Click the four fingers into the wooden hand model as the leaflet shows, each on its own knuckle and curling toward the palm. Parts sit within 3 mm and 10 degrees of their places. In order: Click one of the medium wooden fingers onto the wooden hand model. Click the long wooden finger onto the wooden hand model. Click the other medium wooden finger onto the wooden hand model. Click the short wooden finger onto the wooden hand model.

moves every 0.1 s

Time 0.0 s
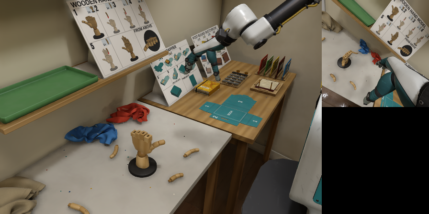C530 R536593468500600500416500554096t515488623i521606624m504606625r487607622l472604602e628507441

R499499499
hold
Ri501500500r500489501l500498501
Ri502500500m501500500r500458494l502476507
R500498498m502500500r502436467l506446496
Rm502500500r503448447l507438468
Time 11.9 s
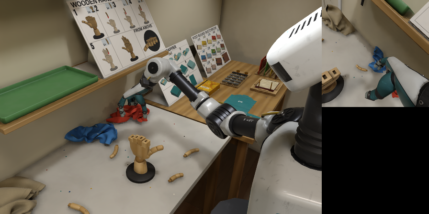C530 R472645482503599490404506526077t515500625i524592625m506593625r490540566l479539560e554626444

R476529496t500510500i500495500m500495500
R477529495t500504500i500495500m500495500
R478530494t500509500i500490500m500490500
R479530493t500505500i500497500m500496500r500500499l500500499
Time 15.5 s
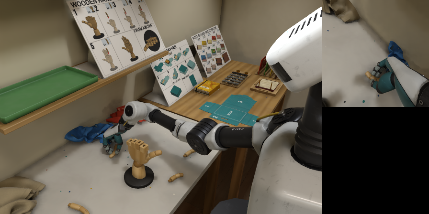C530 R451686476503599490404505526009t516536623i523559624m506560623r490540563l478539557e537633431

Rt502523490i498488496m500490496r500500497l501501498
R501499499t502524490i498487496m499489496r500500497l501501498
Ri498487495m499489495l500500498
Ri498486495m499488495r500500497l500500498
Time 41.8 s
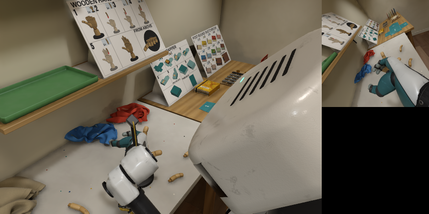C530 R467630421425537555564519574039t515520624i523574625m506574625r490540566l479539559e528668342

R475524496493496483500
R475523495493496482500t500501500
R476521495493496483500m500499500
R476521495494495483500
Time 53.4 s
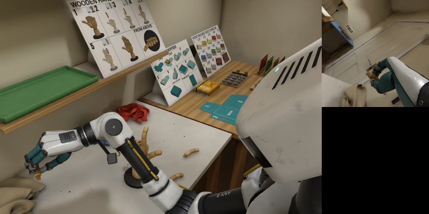C530 R422626387432573489442438447011t516536623i522562624m507561624r490543556l478542551e522651371

B475462477
B474462477
B475464478
B477466479
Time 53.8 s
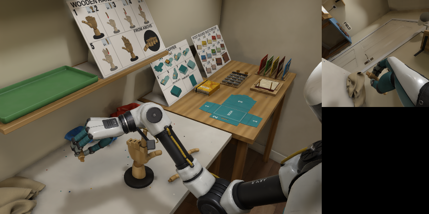C530 R447626405431572494439438451011t516536623i522562624m507561624r490543556l478542551e544651381

B479469481
B483474485
B487480488
B492487492
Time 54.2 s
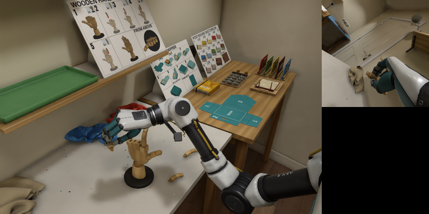C530 R465626415431572497437438454011t516536623i522562624m507561624r490543556l478542551e560651387

B496495496
hold
hold
hold
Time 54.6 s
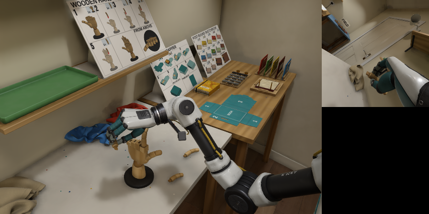C530 R466626416431573498436438455011t516536623i522562624m507561624r490543556l478542551e562651388

hold
hold
hold
hold
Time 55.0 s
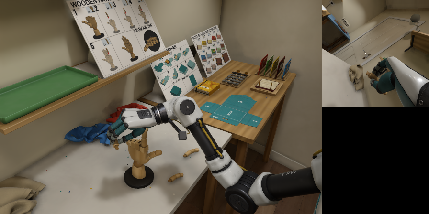C530 R467626417431572498436438455011t516536623i522562624m507561624r490543556l478542551e563651388

hold
R502496502503500503500
R505494507506500506500
R508492512510500509500
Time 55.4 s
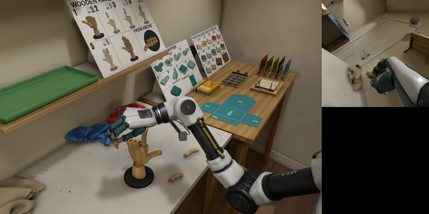C530 R467626417429571499438437453011t516536623i522562624m507561624r490543556l478542551e564651389

R510490514512500511500
R511489514514500512500
R511489514514500513500
R510489514515501513500
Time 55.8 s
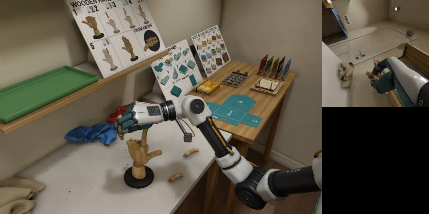C530 R471622425418557512448438441011t516536623i522562624m507561624r490543556l478542551e573652394

R510489514514501512500
R510489513514502512500
R510489513514502512500i499486495m498489496
R511490513515503512500
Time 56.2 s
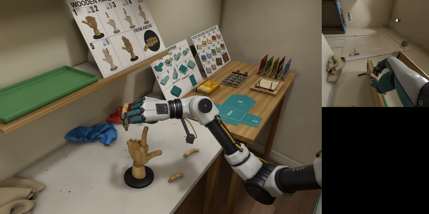C530 R474617431411539523457443430011t516536623i523562625m507562624r490543556l478542551e581652399

R511492514515504512500
R510493513514504512500
R509496513514505511500
R509497513514506511500
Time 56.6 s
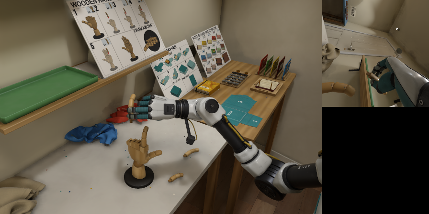C530 R478614438408518534461451422011t516536623i523562625m506562625r490543556l478542551e590652402

R509500512513507511500
R508505510513508511500
R507511508512509510500
R506516505509509508500
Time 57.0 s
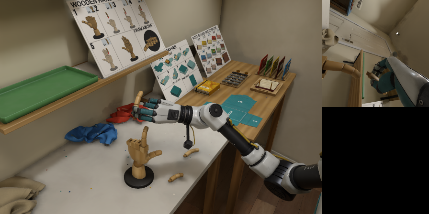C530 R481615442410500544460458419011t516536623i523562625m506562625r490543556l478542551e597653401

R505519502507508506500
R503513500504505503500
hold
hold
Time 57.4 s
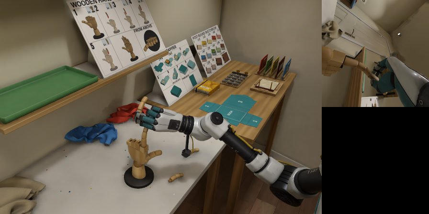C530 R483621444415490552455462419011t516536623i523562625m506562625r490543556l478542551e600655399

R499498498500500500500
hold
R500501497500499501500
R501505496501498503500
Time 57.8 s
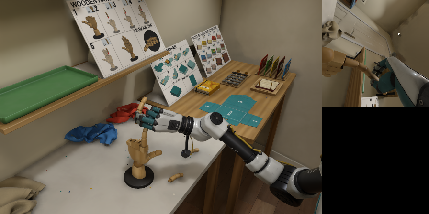C530 R483622444415490551456461419011t516536623i523562625m506562625r490543556l478542551e600655399

R501507497502498504500
R501507499502499502500
R500506499501499500500
R500507500501498498500
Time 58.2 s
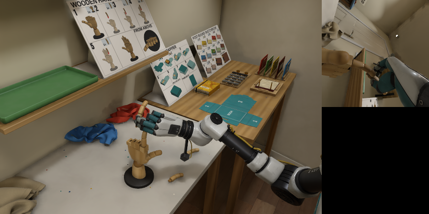C530 R483625444414487550458462417011t516536623i523562625m506562625r490543556l478542551e601655399

R501506500
R501506500501499498500
R500506499501500497500
R498506498502500496500
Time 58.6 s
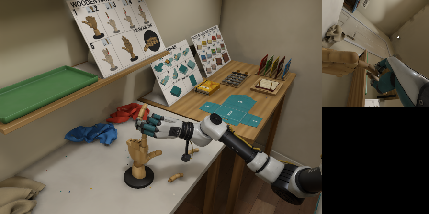C530 R483629444413489548458465416011t516536623i523562625m506562625r490543556l478542551e602654399

R498506496503501496500
R498505495503502495500
R498505495504502495500
R498505496504502496500
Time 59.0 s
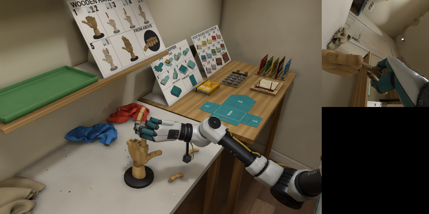C530 R483632443414492550454471416011t516536623i523562625m506562625r490543556l478542551e600656397

R499505495506502496500
R501505495507502496500
R501505494507501496500
R500505495507500496500
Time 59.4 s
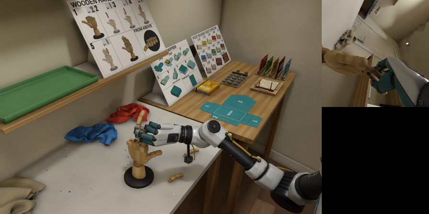C530 R483634442414492551451480415011t516536623i523562625m506562625r490543556l478542551e600658395

R500504496507500495500
R500504497507501495500
R501504496507501496500
R502504495507501496500
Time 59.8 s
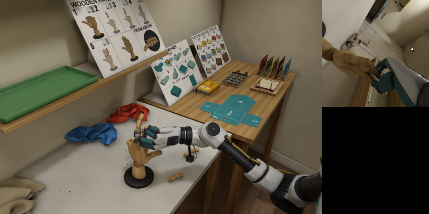C530 R483637441414493551450493414011t516536623i523562625m506562625r490543556l478542551e599659393

R502503496506500497500
hold
hold
hold
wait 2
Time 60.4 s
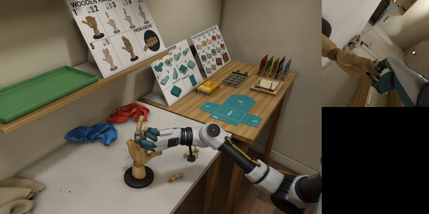C530 R483638441414492550450497414011t516536623i523562625m506562625r490543556l478542551e600659393

R500499497502501499500
R501500497503501498500
R501500497503500498500
R501500497503500499500
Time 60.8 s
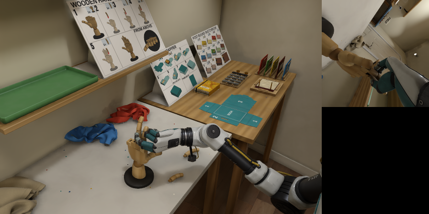C530 R483638440414493551449501414011t516536623i523562625m506562625r490543556l478542551e599660392

hold
Rt502523490m500489495
hold
hold
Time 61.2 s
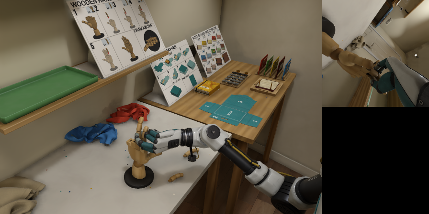C530 R483639440414492551449502414011t516536623i523562625m506562625r490543556l478542551e599660392

hold
R501499499
R501500499501500499500
hold
R500500498
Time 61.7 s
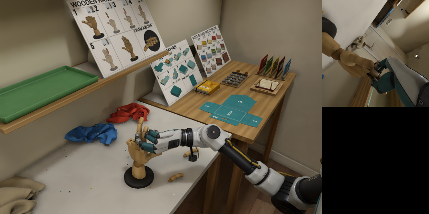C530 R484639440414492551449503414011t516536623i523562625m506562625r490543556l478542551e600660392

R500501498
R500502499
R500502499
hold
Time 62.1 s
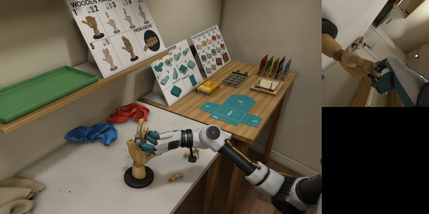C530 R483640440414492551449503414011t515536623i523562625m506562625r490543556l478542551e600660391

hold
hold
R500500498
R500501499
R500502499
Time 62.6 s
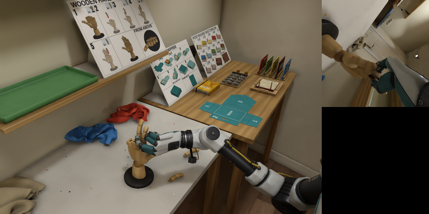C530 R483641440414492551449503414011t515536623i523562625m506562625r490543556l478542551e600660391

R500502499
R500502498
R500503499
R500504499
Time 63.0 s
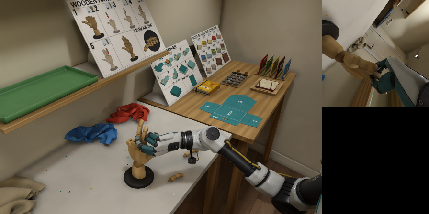C530 R483642440414492551449503414011t515536623i523562625m506562625r490543556l478542551e600660391

R500504499
hold
R500504499
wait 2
R500501499
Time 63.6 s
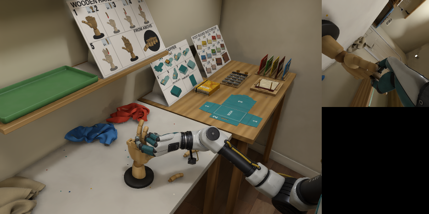C530 R483642440414492551449503414011t514536623i523562625m506562625r490543556l478542551e600660391

R500499499
R500497498
R500496498
R500496498
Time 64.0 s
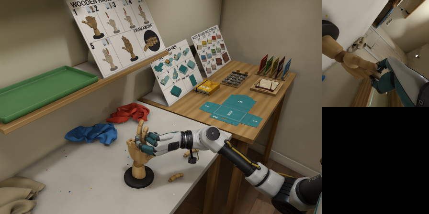C530 R483642440414493551449503414011t515536623i523562625m506562625r490543556l478542551e600660391

R500495498
hold
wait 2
R500497498
R500499498t502517493i498489496m500492496
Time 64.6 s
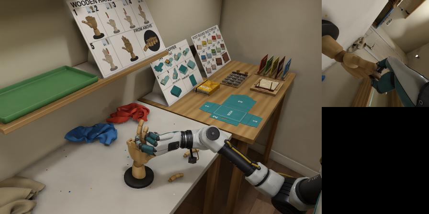C530 R483642440414493551449503414011t516536623i524562625m506561624r490543556l478542551e600660391

Rt500506498i499496499m500497499
Rt500499500i500501500m500501500
Rt500497500i500503500m500503500
Rt500497500i500504500m500504500
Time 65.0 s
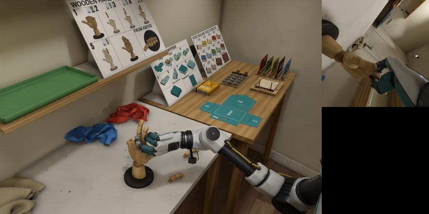C530 R483642440414492551449503414015t516533623i524563625m507563625r490543556l478542551e600660391

hold
Rt500493500i500506500m500506500r500499501l500499501
Rt500489501i500507500m500508500r500499502
Rt499490501i500507500r500498506l500499504
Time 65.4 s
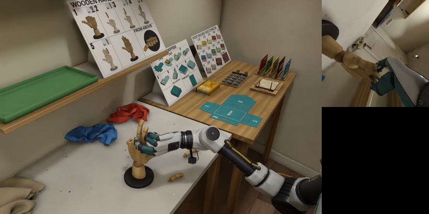C530 R483642440414492551449503414028t516527623i524570625m507570625r490542557l478541551e600660391

Rt499493501m500505501r500499504l501497505
Rr500499507l501499506
Rr500499505l501500503
R501498498l500501503
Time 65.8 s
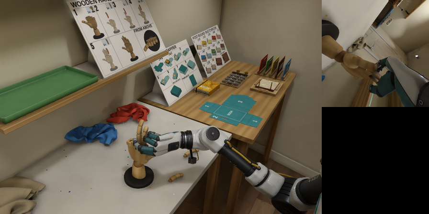C530 R483642440414492551449503414039t515520624i524574625m507574625r490541563l478539557e600660391

R505497495
R510496492r500500501
R517494487
R522491483l501499501
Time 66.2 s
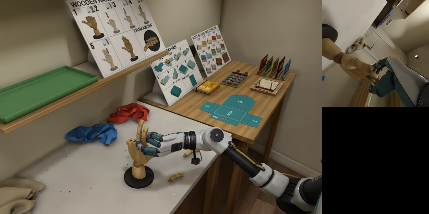C530 R487641438414493551449503414040t515520624i524574625m507574626r490540566l478540559e605660391

R525489480
R525487480
R521488485
R514490490
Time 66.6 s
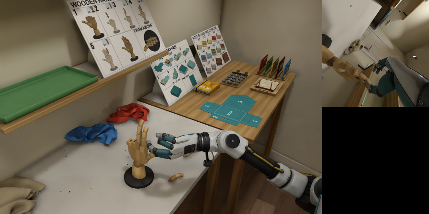C530 R497637431414493551449503414040t515520624i524574625m507574626r490540566l479539560e618658391

R506494495
R501496497
hold
hold
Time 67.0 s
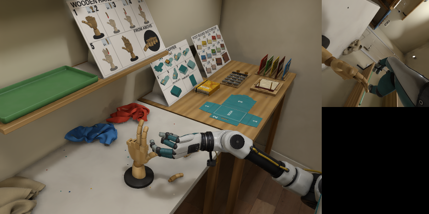C530 R499636430414492551449503414040t515520624i524574625m507574626r490540566l479539560e621656392

hold
Rt500499500i500502501
Rt500492501i500510502m499505500r500500503l500500501
Rt500481501i499519502m499516501r499501524l501498514
Rt500475500i498526499m498521502r497526550l499510538
Rt500476498i497519498m498522500r495552552l495542546
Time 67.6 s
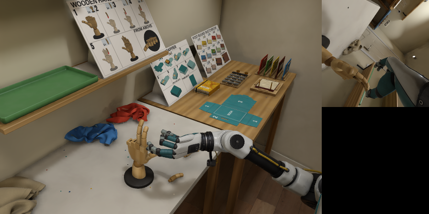C530 R499636430414492551449503414073t515503626i523593627m506588627r489541592l480537576e621656392

Ri498512497m498518498r498564530l491561530
Ri499505498m499511498l494552506
Ri500503499r502518498l498526495
Rr501507498l501510496
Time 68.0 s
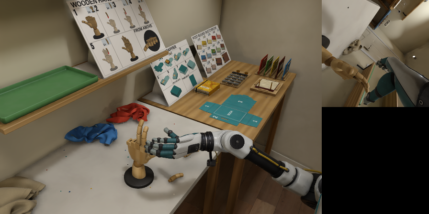C530 R499636430414492551449503414096t515488623i521606624m504606625r488604622l472600605e621656392

R502499500498500499500t500504501i500494501m500495500r500497499l500501500
R506499502495501497500t500506501
R511498505491502494500t500507501i500493501m500495500r500495500l500498501
R515497508488503492500t500503501i500498501m500499500r500497500
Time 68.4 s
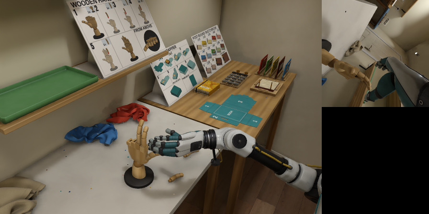C530 R502636432415502552448498415090t515495624i521599625m504601625r487601622l472599605e624654394

R517497510486504491500t500508501i500495501m500498500r500496500l500498501
R517498511485505491500t500502500i500498500m500496500
R515497511484506492500t500502499i500497499m500495500r500497500l500498501
R514498512484507492500t500499500i500501500m500499500r500498500
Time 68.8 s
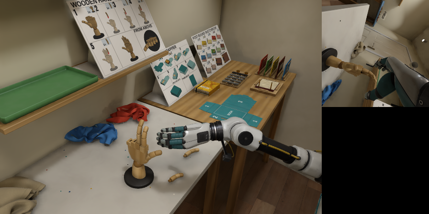C530 R509636437420523555441487420083t515498625i521595625m504597625r487597621l472597606e633644401

R512499513485507493500t500509501i500495501m500497500r500497500l500498501
R510500515485508494500t500504500i500497500m500499500
R509502516484509494500t500511500i500493500m500496500r500497500l500498501
R508504517484510495500t500498499i500502499m500498500
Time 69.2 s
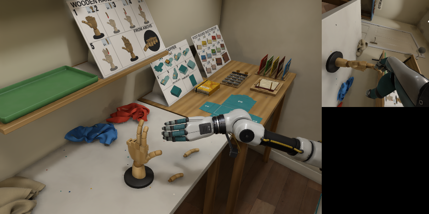C530 R513638443429542557431477431071t515506625i521590626m504594625r488593621l472595607e636637406

R508506517485510496500t500507500i500497500m500495500r500497500l500497501
R508507516485510496500t500496499i500500499m500497500l500498501
R508508516485511496500t500503500i500498500m500499500r500497500l500498501
R507508516485511497500t500498500m500499500
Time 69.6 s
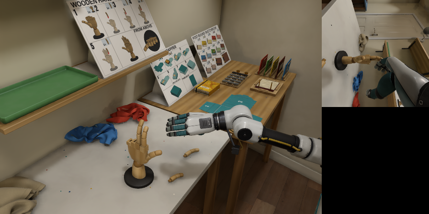C530 R517642450440557555421468448069t515506625i521590625m504591625r488590621l472592608e637635407

R506509515486511498500t500505500i500498500m500498500r500497500l500497501
R506509514486512498500t500499500m500496500
R507510514486512498500t500504500i500497500m500499500r500497500l500497501
R507510514486512498500t500499500m500497500
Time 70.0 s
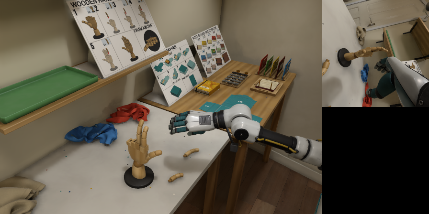C530 R521647456450570551413461468064t515508625i521587625m504589625r488587621l472589609e635637406

R506510514486512498500t500504500i500497500m500499500r500497500l500498500
R506510514486513498500t500500499m500496500
R506511514487513498500t500503500i500498500m500499500r500498500l500498500
R506512513487513499500t500510499i500494500m500496500
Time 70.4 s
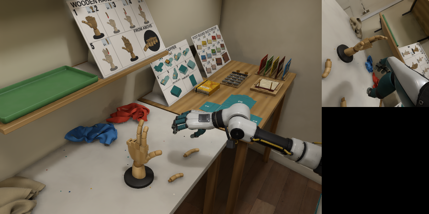C530 R524652462460580545409460491060t515510624i521584625m504586625r488585621l472587609e633640406

R506511513487513499500t500502500i500498500m500499500r500497500l500497500
R506511513487513499500t500507500i500495500m500497500
R505511512488514499500t500499500i500499500m500499500r500497500l500497500
R505511512488514499500t500498500m500496500
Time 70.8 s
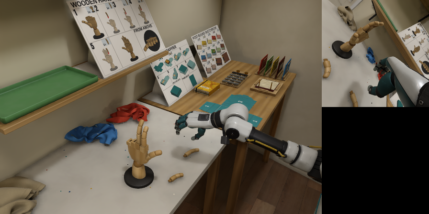C530 R526658467468588536409461516050t515516624i521580625m504583625r488582621l472583609e629643405

R506511511488514499500t500499500i500499500m500499500r500497500l500498500
R506511511488514499500t500506500i500497500m500499500
R505511510489514499500t500502500i500499500m500499500r500497500l500498500
R505511510489514499500t500508499i500496499m500497499
